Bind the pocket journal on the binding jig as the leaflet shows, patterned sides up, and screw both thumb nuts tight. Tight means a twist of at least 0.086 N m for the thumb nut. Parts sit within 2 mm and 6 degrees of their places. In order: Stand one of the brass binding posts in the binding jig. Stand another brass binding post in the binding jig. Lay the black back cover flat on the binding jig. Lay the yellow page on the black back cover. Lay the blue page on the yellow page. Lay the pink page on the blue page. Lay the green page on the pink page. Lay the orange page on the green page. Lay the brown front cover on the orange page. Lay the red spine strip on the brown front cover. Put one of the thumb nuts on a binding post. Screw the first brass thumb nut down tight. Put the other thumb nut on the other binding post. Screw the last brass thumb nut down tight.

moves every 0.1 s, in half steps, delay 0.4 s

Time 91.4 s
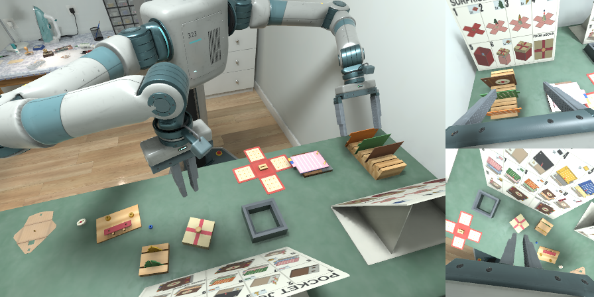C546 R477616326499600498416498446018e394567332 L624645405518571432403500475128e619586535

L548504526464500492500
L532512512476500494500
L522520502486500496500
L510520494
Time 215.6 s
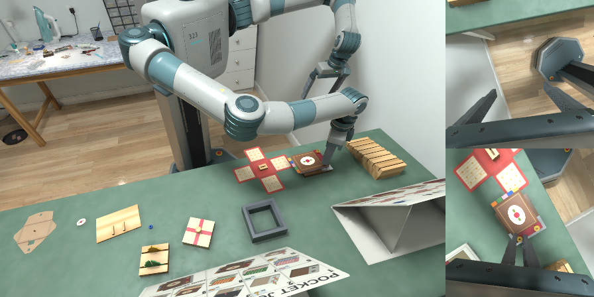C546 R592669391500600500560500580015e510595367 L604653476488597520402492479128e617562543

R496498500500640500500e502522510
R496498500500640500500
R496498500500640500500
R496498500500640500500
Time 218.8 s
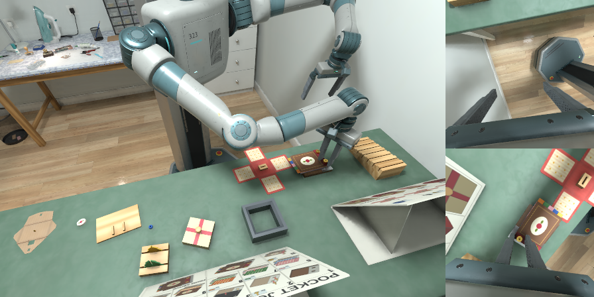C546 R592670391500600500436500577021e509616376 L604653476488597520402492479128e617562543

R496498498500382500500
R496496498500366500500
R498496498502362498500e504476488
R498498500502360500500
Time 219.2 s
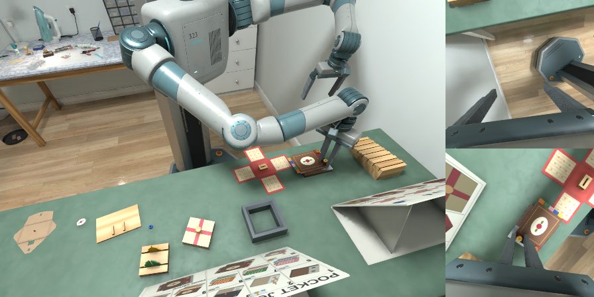C546 R592670391500600500427499569021e509615376 L604653476488597520402492479128e617562543

R498498500502360500500
R498498500500360500500
R496496500500360498500
R498496500500360498500
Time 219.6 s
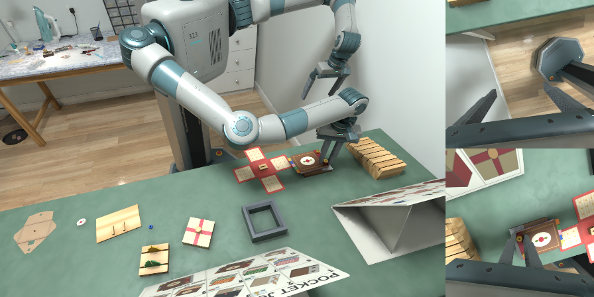C546 R592670391499600500400499502021e509611373 L604653476488597520402492479128e617562543

R496498500500360500500
R498498500500360500500
R498498500500360500500e504484498
R498498500502360500500
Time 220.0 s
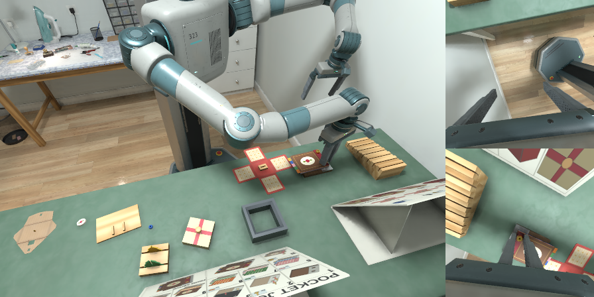C546 R592670391499600500428499431021e510606371 L604653476488597520402492479128e617562543

R498496500502360500500
R496496500500360500500
R498498502500360500500
R496498502500360500500
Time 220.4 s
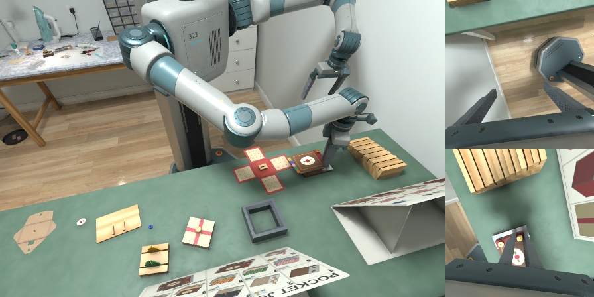C546 R593670391500600499498499400021e510603370 L604653476488597520402492479128e617562543

R498498502500360500500
R496498500502360500500
R496496500502360500500
R496496500500362500500
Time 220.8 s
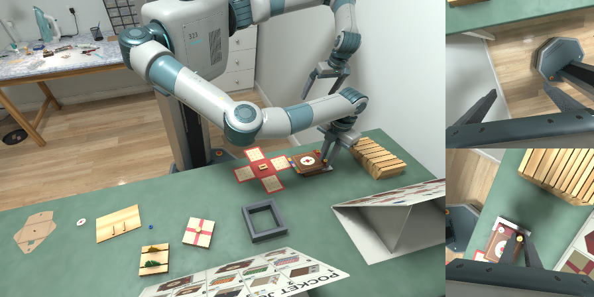C546 R592670391500600499569499428021e510600369 L604653476488597520402492479128e617562543

R498496502500360500500e504496504
R496498502500360500500
R496498500500360500500
R496498500500360500500
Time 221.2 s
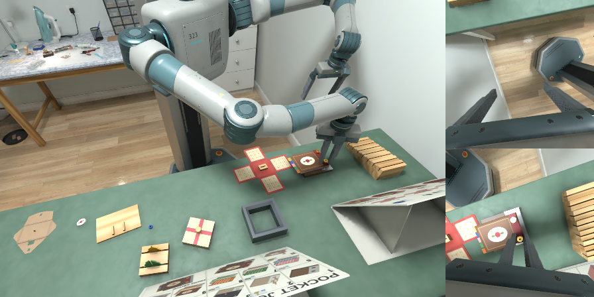C546 R592670391500600500600500498021e510597367 L604653476488597520402492479128e617562543

R496498500500360500500
R498498500500368500500
R496498500500404500500
R498498500500446500500
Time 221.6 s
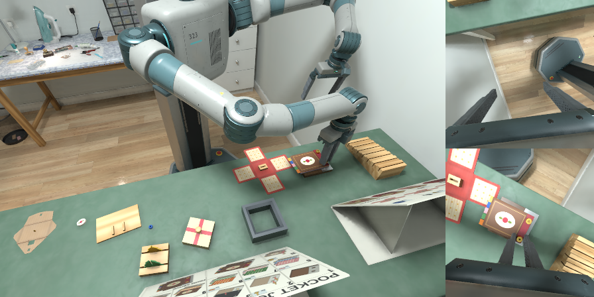C546 R592670391501600500572500569021e510596367 L604653476488597520402492479128e617562543

hold
R498498500500494500489
hold
hold
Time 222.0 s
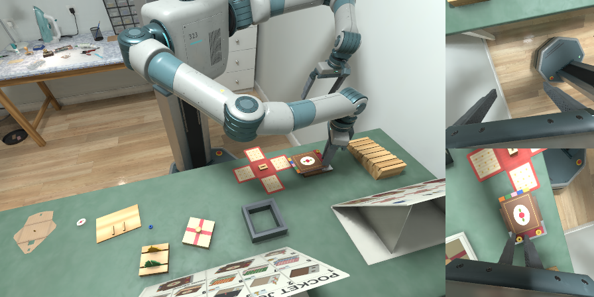C546 R592670391500600500514500599021e510594367 L604653476488597520402492479128e617562543

hold
R496498500500508500500
R496498500500544500500
R496498500500586500500
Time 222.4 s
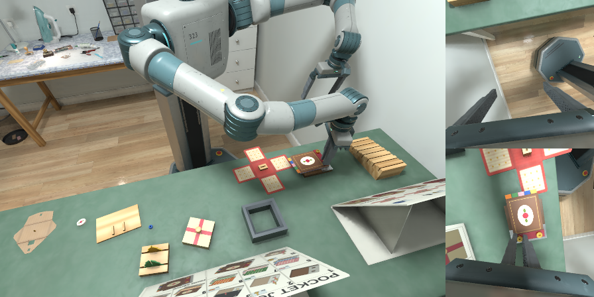C546 R592670391500600500509500600014e510594367 L604653476488597520402492479128e617562543

R496498500500618500500
R498498500500634500500
R498498500500638500500
R498498500500640500500
R496498500500640500500e504520510
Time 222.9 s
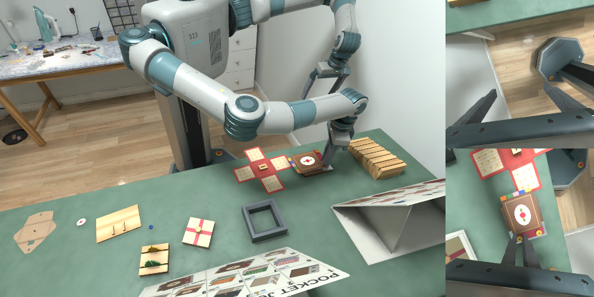C546 R592670391500600500535500593014e510594367 L604653476488597520402492479128e617562543

R496498500500640500500
R496498500500640500500
R496498500500640500500
R496498500500640500500
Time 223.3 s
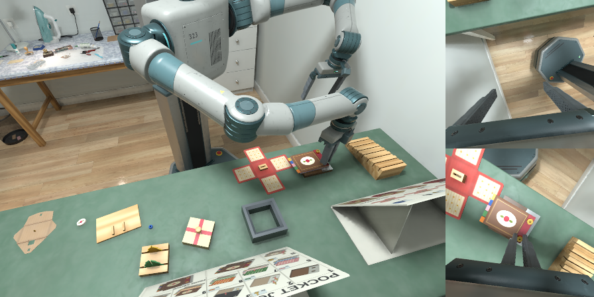C546 R593670391500600500591500543014e510596367 L604653476488597520402492479128e617562543

R496498500500640500500
R496498500500640500500
R496498500500640500500
R496498500500640500500e504524514
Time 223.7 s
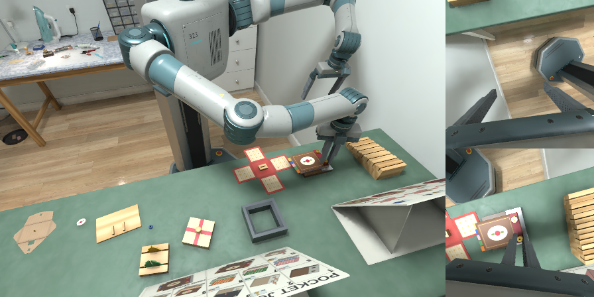C546 R593670391500600500594500466014e510599368 L604653476488597520402492479128e617562543

R496498500500640500500
R496498500500640502500
R496498500500640502500
R494498500500640500500
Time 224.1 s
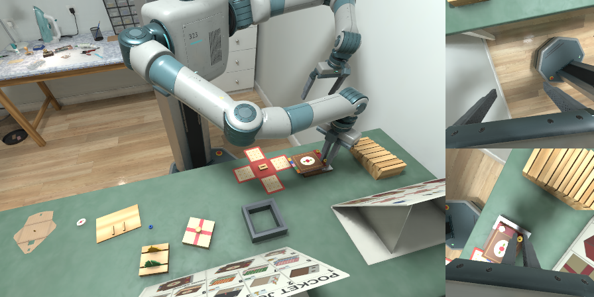C546 R593670391500600500543500410014e510602369 L604653476488597520402492479128e617562543

R494498500500640500500
R494498500500640500500
R494498500500640502500e504526520
R496498500500640502500
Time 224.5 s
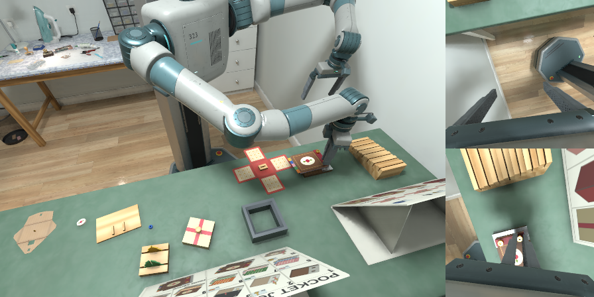C546 R593670391499600500466500406014e510605370 L604653476488597520402492479128e617562543

R496498500500640502500
R496498500500640500500
R494498502500640500500
R494498502500640500500
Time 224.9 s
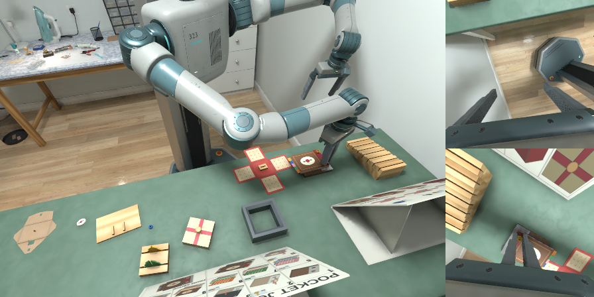C546 R592670391500600501410500457014e509609372 L604653476488597520402492479128e617562543

R496498502500634502500
R496498502500596502500
R496498500500554502500
hold
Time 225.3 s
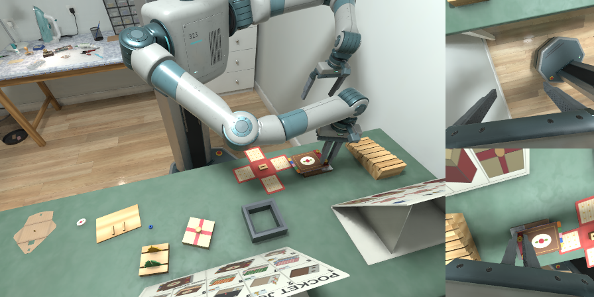C546 R592670391501600501406500534014e509614374 L604653476488597520402492479128e617562543

hold
hold
hold
R496498500500500500514
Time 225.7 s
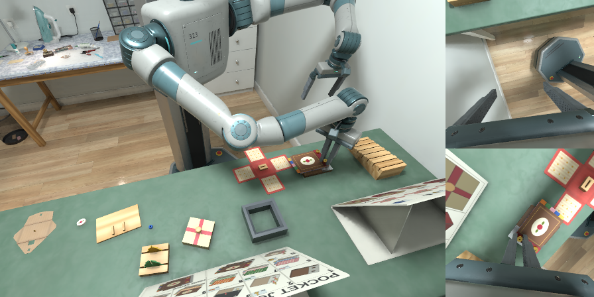C546 R592670391500600500435500576014e509616376 L604653476488597520402492479128e617562543

R496498500500500500507
hold
hold
R498498502500476500500
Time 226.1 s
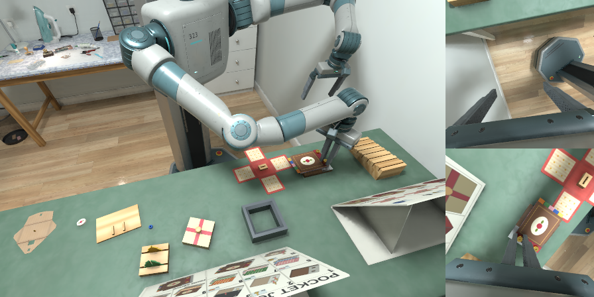C546 R592670391500600501436500576019e509616376 L604653476488597520402492479128e617562543

R498498502500436500500
R496496500500396500500e506482494
R496496498500372500500
R498496498500364500500
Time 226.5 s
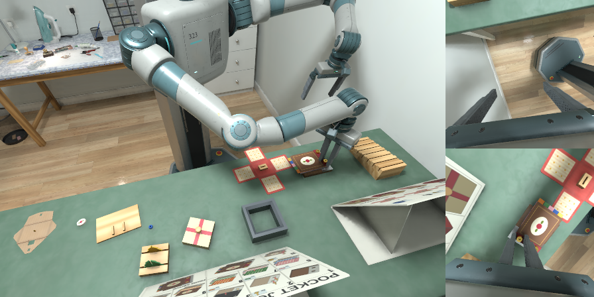C546 R592670391500600501434500575021e509616376 L604653476488597520402492479128e617562543

R498498500500360500500
R498498500500360500500
R498496500502360500500
R498496500502360500500
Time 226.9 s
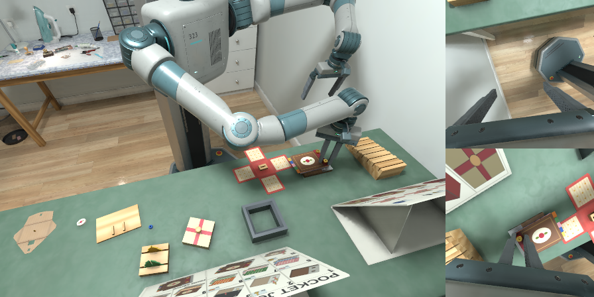C546 R592670391499600500402499522021e509612374 L604653476488597520402492479128e617562543

R498496500502360498500
R498498500500360498500
R498498500500360498500
R498498500500360500500
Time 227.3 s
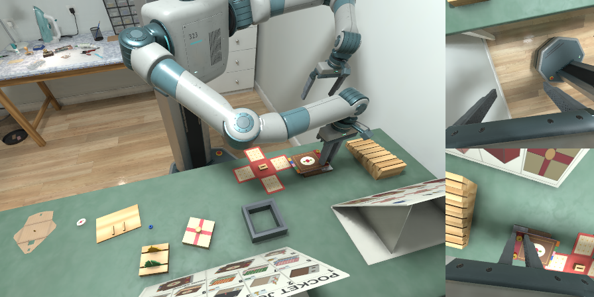C546 R592670391499600500416499446021e510607372 L604653476488597520402492479128e617562543

R498498502500360500500e506486500
R498496500500360500500
R496498502502360500500
R496498500500360500500
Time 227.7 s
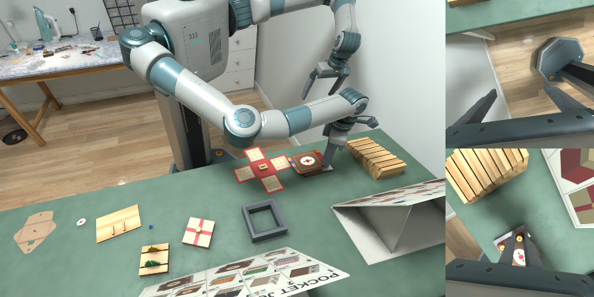C546 R592670391500600499479499402021e510604370 L604653476488597520402492479128e617562543

R496498500500360500500
R498496500500360500500
R498496502500360500500
R496498502500360500500
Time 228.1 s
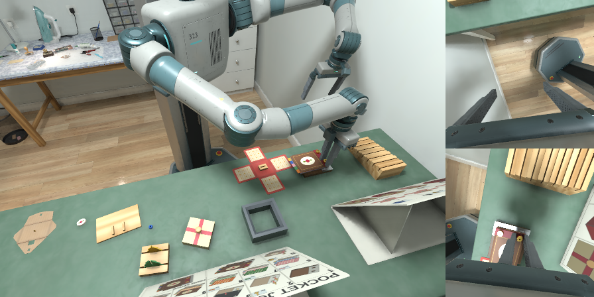C546 R592670391500600499554500416021e510601369 L604653476488597520402492479128e617562543

R496498502500360500500
R496498500500360500500
R496498500500360500500
R496498500500362500500e504494502
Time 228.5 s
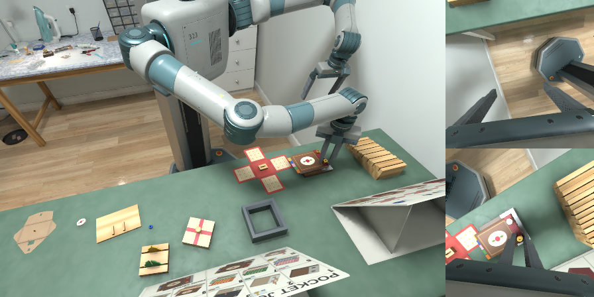C546 R592670391500600499598499479021e510598368 L604653476488597520402492479128e617562543

R498496500500360500500
R496498500500360500500
R496498500500360500500
R496498500500384500500
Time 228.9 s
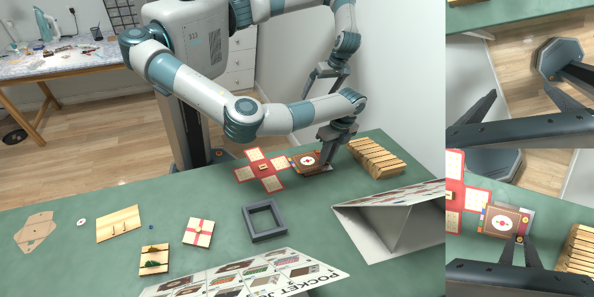C546 R592670391501600500584499554021e510595367 L604653476488597520402492479128e617562543

R498498500500426500500
hold
hold
R496496500500498500489
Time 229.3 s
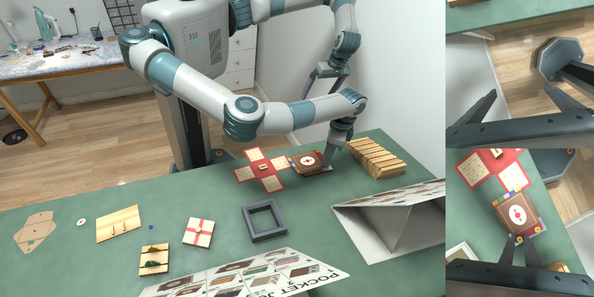C546 R592670391501600500524499597021e510594366 L604653476488597520402492479128e617562543

hold
hold
hold
R498498500500524500500
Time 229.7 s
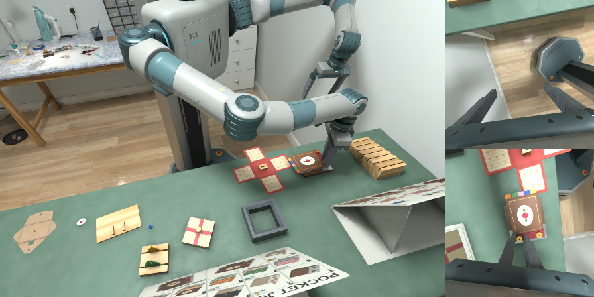C546 R592670391500600500509499600014e510593367 L604653476488597520402492479128e617562543

R498498500500566500500
R498498500500606500500
R496498500500630500500
R496498500500638500500e502518508
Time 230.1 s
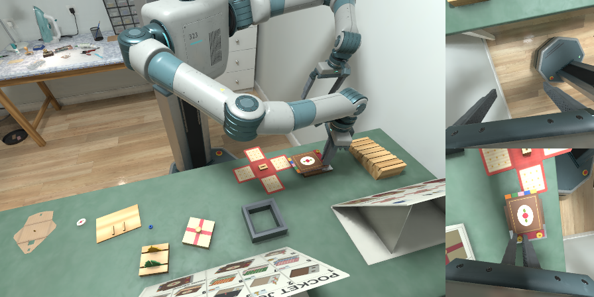C546 R592670391501600501511499599014e510593366 L604653476488597520402492479128e617562543

R496498500500642500500
R498498500500642500500
R498498500500642500500
R498498500500642500500
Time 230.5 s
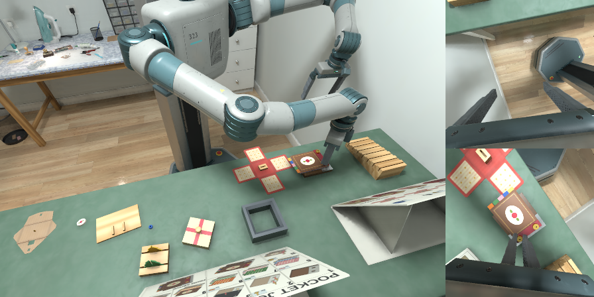C546 R592670391501600500568499573014e510595367 L604653476488597520402492479128e617562543

R496498500500644500500
R496498500500644500500
R496498500500642500500e504522512
R496498500500642500500
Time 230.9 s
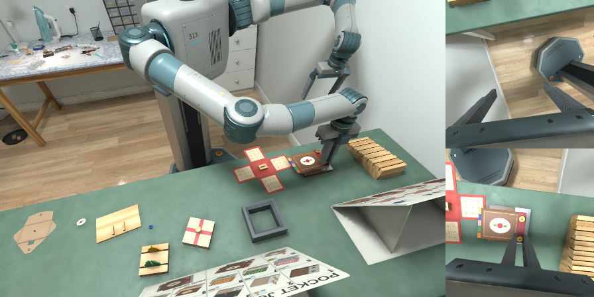C546 R593670391500600500600500502014e510597368 L604653476488597520402492479128e617562543

R496498500500642500500
R496498500500644500500
R496498500500642500500
R496498500500642500500
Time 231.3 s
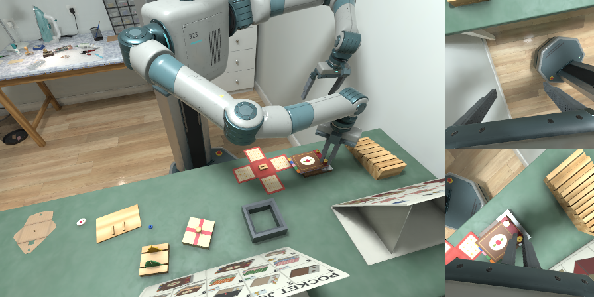C546 R593670391500600500571500430014e510600368 L604653476488597520402492479128e617562543

R496498500500642500500
R494498500500644500500
R494498500500644500500e504526516
R494498500500642502500
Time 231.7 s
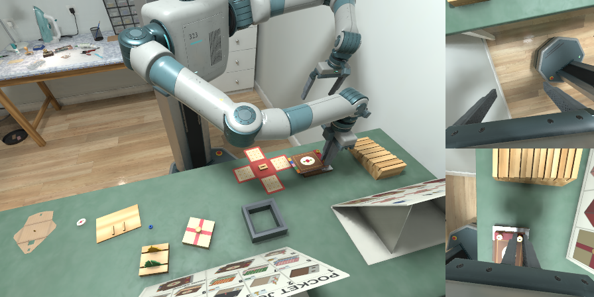C546 R593670391500600500499500400014e510603369 L604653476488597520402492479128e617562543

R494498500500642502500
R494498500500642502500
R496498500500644500500
R496498500500620500500
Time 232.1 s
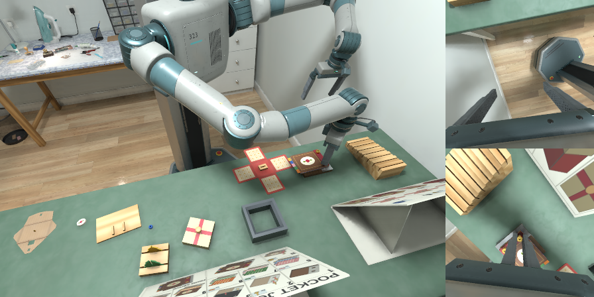C546 R593670391500600500428500431014e509607371 L604653476488597520402492479128e617562543

R496498500500576500500
hold
hold
hold
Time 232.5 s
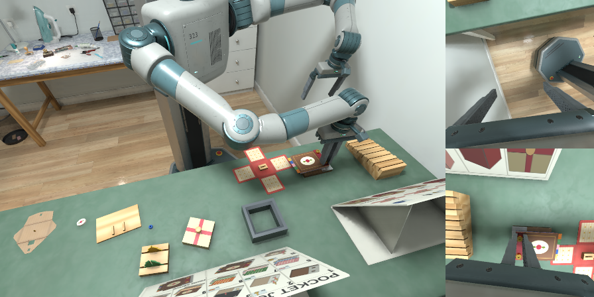C546 R592670391500600501400500502014e509610372 L604653476488597520402492479128e617562543

hold
R496498502500500502514
R496498502500500502507
hold
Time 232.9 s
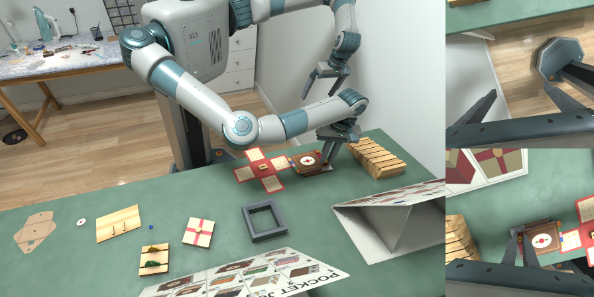C546 R592670391500600501401500517014e509611373 L604653476488597520402492479128e617562543

R496496500
R496496500500494498500
R496496500500458498500
R498498500500414500500
R498498500500380500500e508482498
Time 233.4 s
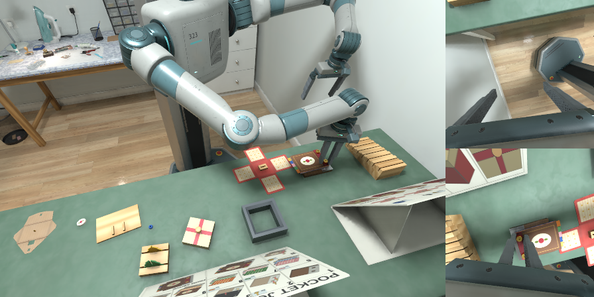C546 R592670391499600501401499517021e509611373 L604653476488597520402492479128e617562543

R498498500500366500500
R498496500500362500500
R498496498500360500500
R498498500500360500500
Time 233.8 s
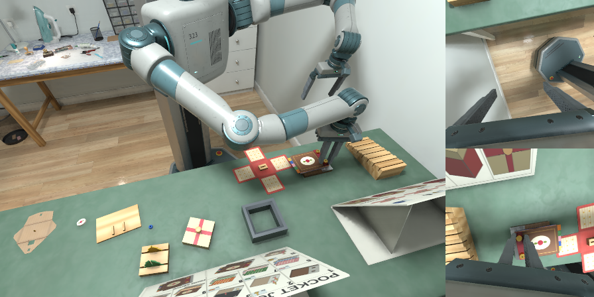C546 R592670391499600500401499490021e510609372 L604653476488597520402492479128e617562543

R498498500502360500500
R498498500502360500500
R498498500502360500500
R498496500500360498500
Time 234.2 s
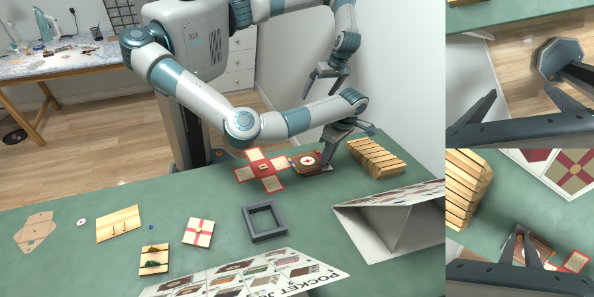C546 R592670391499600499436499423021e510605371 L604653476488597520402492479128e617562543

R496498500500360498500
R496498500500360500500
R498496500500360500500e504490502
R498498502500360500500
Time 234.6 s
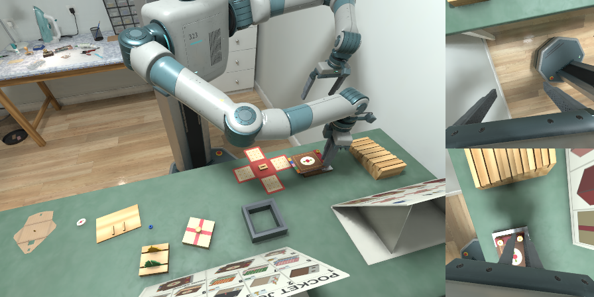C546 R593670391499600499509499400021e510602369 L604653476488597520402492479128e617562543

R498498502502360500500
R496498502500360500500
R496498500500362500500
R496496502500360500500
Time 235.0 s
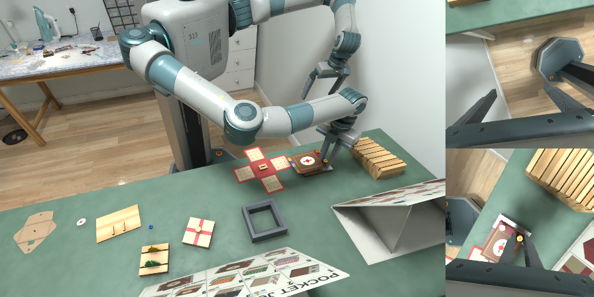C546 R593670391500600499577499436021e510599368 L604653476488597520402492479128e617562543

R496496500500360500500
R496498500500360500500
R496498500500360500500
R496498500500360500500
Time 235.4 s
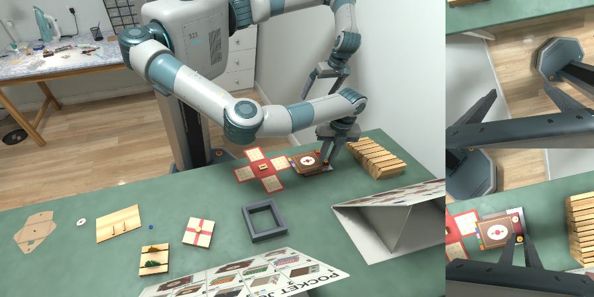C546 R592670391501600500600499509021e510597367 L604653476488597520402492479128e617562543

R496496500500368500500
R498498500500404500500
R498498500500446500500
hold
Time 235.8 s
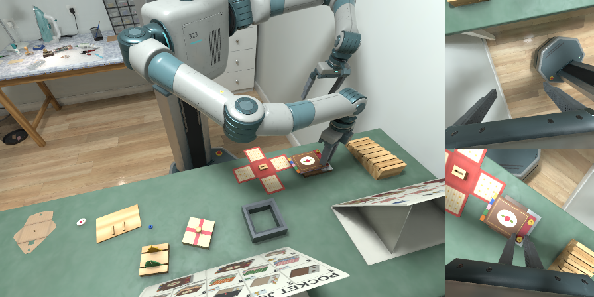C546 R592670391501600500564500577021e510594367 L604653476488597520402492479128e617562543

R496498500500494500486
R496498500
hold
hold
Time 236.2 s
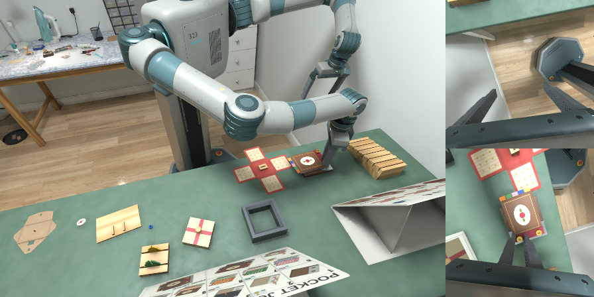C546 R592670391500600500518499598021e510593367 L604653476488597520402492479128e617562543

R496498500500508500500
R496498500500546500500
R498498500500590500500e504514508
R498498500500626500500
R498498500500642500500
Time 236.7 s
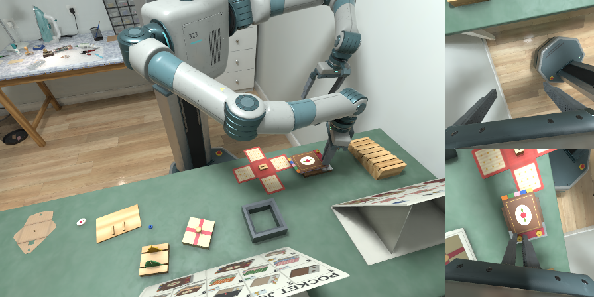C546 R592670391500600500517499598014e510593367 L604653476488597520402492479128e617562543

R498498500500646500500
R496498500500646500500
R496498500500648500500
R496498500500648500500e504520510
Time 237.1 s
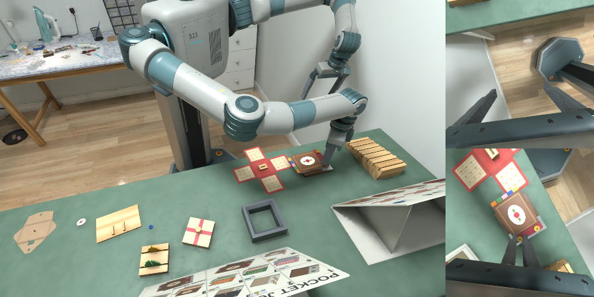C546 R592670391500600500561500579014e510595367 L604653476488597520402492479128e617562543

R496498500500648500500
R496498500500648500500
R496498500500648500500
R496498500500648500500
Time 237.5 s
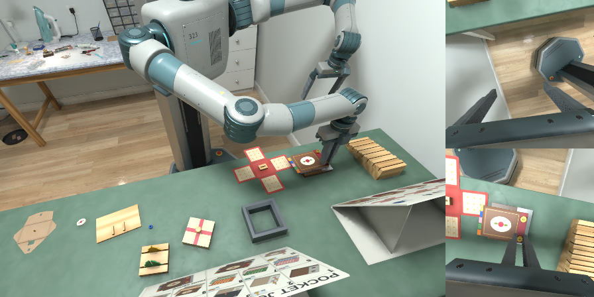C546 R593670391501600500600499509014e510597367 L604653476488597520402492479128e617562543

R496498500500648502500
R496498500500648502500e504522516
R496498500500648500500
R494498500500640500500
